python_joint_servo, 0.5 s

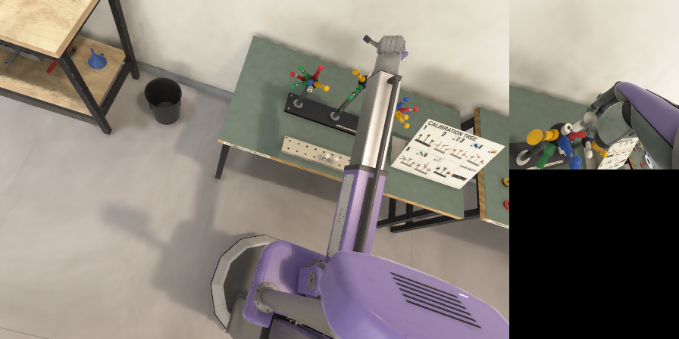R joints -8 108 273 -32 -69 35, 897 31 1188, 16 -18 -97, 87 -44 22, 16, tips 15 32 121, 25 64 123, 6 62 122, -8 28 64, -17 31 56. Torso joints 629. Base. Camera -45 424 1960, 38 -7 -92, 31 -93 20
arm.servo_j([-0.141, 1.883, 0.273, -0.556, -1.198, 0.608])
arm.gripper.move(0.016)
arm.move_thumb(0.015, 0.032, 0.121)
arm.move_index(0.025, 0.064, 0.123)
arm.move_middle(0.006, 0.062, 0.122)
arm.move_ring(-0.008, 0.028, 0.064)
arm.move_little(-0.017, 0.031, 0.056)
torso.move(0.629)
base.move(0.000, 0.000, 0.000)

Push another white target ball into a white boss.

arm.servo_j([-0.102, 1.862, 0.274, -0.469, -1.111, 0.518])
arm.gripper.move(0.001)
arm.move_thumb(0.019, 0.061, 0.108)
arm.move_index(0.021, 0.047, 0.118)
arm.move_middle(0.005, 0.047, 0.116)
arm.move_ring(-0.008, 0.028, 0.063)
arm.move_little(-0.016, 0.031, 0.058)
